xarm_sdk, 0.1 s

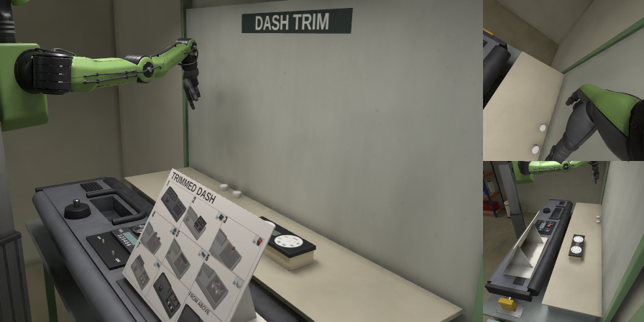R 716 -193 1241, -16 -45 -88, 68 60 -43, 72, tips 15 -12 123, 15 106 123, 6 43 75, -10 40 66. Base. Camera -782 -1231 1505, 85 46 -27, 48 -88 1
arm.set_servo_cartesian([715.7, -193.0, 1240.7, -153.6, 12.2, 137.4])
arm.set_gripper_position(635)
arm.move_thumb(14.9, -12.3, 123.0)
arm.move_index(15.3, 105.8, 123.4)
arm.move_middle(5.7, 43.1, 74.5)
arm.move_ring(-10.2, 40.2, 66.1)
base.move(0.0, 0.0, 0.0)

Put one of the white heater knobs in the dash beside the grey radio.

arm.set_servo_cartesian([715.7, -196.1, 1236.5, -154.1, 11.9, 135.3])
arm.set_gripper_position(500)
arm.move_thumb(14.9, 1.8, 124.0)
arm.move_index(15.3, 89.8, 125.4)
arm.move_middle(5.7, 43.1, 74.4)
arm.move_ring(-10.1, 40.1, 66.7)
